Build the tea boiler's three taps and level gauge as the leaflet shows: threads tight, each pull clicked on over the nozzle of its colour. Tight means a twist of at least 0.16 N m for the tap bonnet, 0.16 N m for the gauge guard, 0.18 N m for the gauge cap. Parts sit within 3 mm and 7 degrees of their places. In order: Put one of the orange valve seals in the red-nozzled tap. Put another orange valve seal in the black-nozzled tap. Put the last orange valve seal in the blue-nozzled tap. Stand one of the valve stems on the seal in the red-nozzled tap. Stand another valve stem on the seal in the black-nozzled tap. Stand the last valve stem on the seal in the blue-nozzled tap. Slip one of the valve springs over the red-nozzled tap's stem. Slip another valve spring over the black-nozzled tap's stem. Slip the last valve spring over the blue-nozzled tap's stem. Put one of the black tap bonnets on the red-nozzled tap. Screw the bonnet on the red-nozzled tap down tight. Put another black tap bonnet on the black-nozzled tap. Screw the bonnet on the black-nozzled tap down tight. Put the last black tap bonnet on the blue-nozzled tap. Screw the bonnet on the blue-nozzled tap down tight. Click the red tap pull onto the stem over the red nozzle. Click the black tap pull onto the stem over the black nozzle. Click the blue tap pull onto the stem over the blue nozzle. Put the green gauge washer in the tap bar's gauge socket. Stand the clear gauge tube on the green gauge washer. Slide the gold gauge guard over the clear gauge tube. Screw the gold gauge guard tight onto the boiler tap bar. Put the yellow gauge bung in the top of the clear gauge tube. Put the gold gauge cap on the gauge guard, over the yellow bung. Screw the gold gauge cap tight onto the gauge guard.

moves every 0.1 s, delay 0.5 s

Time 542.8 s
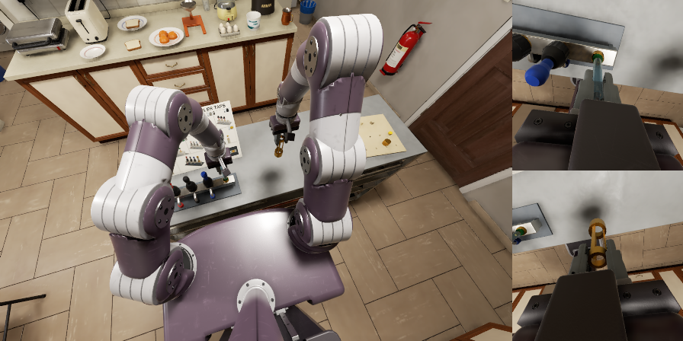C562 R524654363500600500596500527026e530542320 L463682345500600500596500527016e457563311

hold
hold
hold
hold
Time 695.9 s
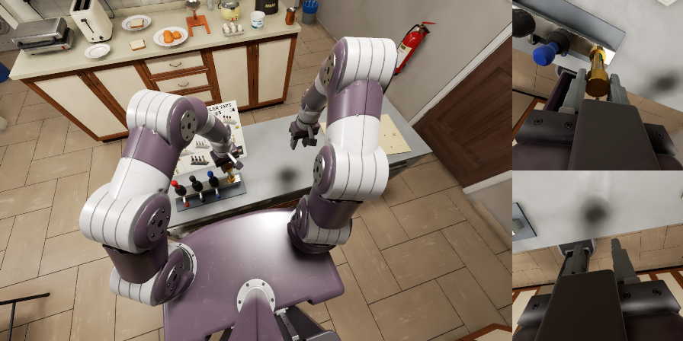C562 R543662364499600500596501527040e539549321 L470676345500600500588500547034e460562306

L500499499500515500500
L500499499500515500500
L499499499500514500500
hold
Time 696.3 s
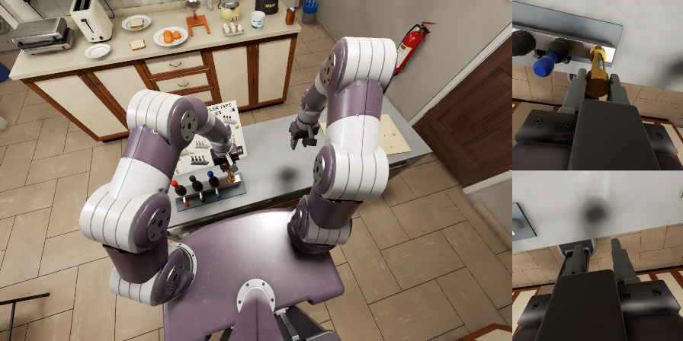C562 R543662364499600500596501527040e540549321 L470676345500600500597500526034e460562306

L499499499500502500500
hold
hold
L499499499500504500500
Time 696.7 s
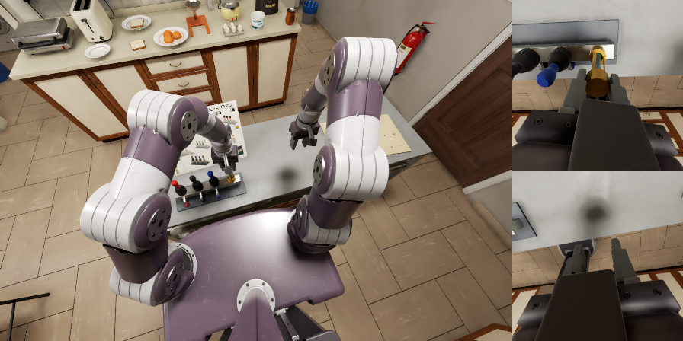C562 R543662364500600500596501527040e540549321 L470676346500600500600500503034e460562307

L500499499500517500500
L500499499500530500500
L500499499500534500500
L500499498500534500500
L500499498500535500500
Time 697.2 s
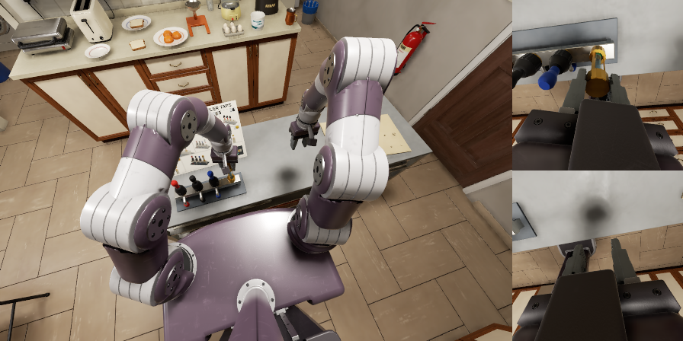C562 R543662364499600500596501527040e540549321 L470676346500600500600500499034e460562307

L499499498500535500500
L499499498500535500500
L499499498500534500500
L499499498500534500500
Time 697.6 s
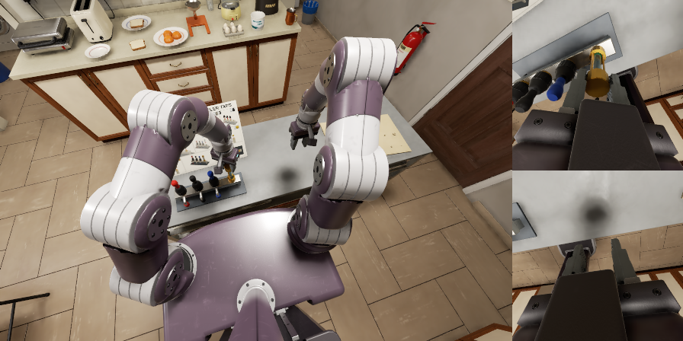C562 R543662364500600500596501527040e540549321 L470676346500600500592500462034e460562307

L500499498500535500500
L500499498500535500500
L499499498500535500500
L499499499500535500500
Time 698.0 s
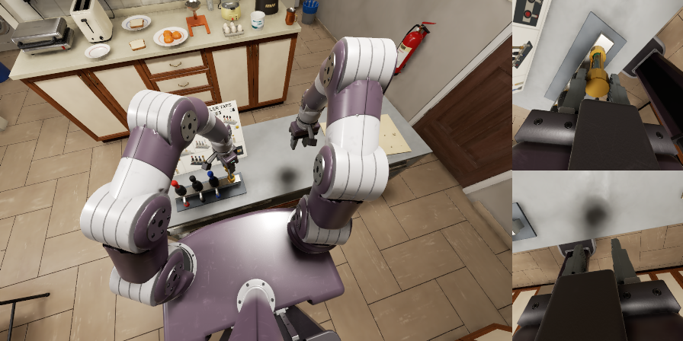C562 R543662364499600500596501527040e540549321 L470676345500600500560500420034e460562306

L499499499500534500500
L499499498500534500500
L499499498500535500500
L499499499500535500500
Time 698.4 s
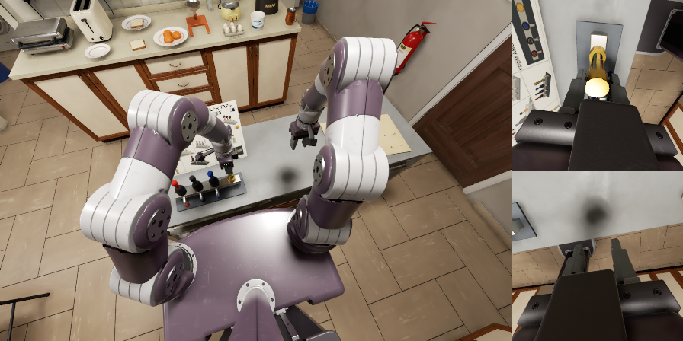C562 R543662364500600500596501527040e540549321 L471676345500600500512500401034e460562306

L499499499500535500500
L499499499500535500500
L499499499500535500500
L499499499500531500500
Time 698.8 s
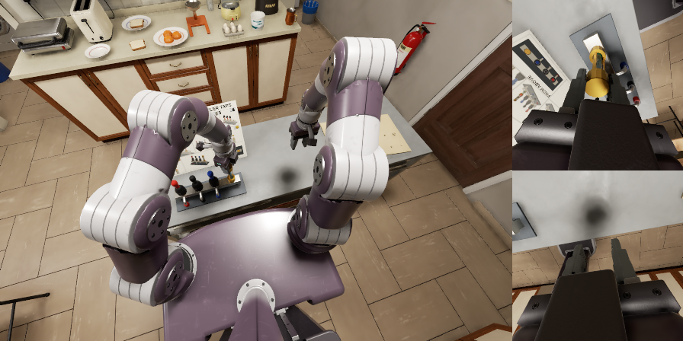C562 R543662364499600500596501527040e540549321 L470676345500600500460500408034e460562307

L499499499500518500500
hold
hold
L499499499500500500500
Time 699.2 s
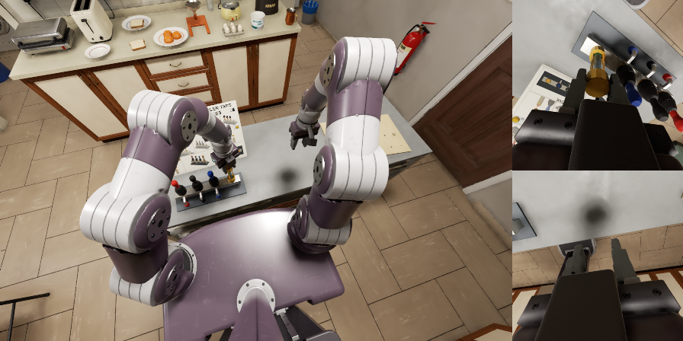C562 R543662364499600500596501527040e540549321 L470676345500600500419500441034e460562307

hold
hold
hold
hold
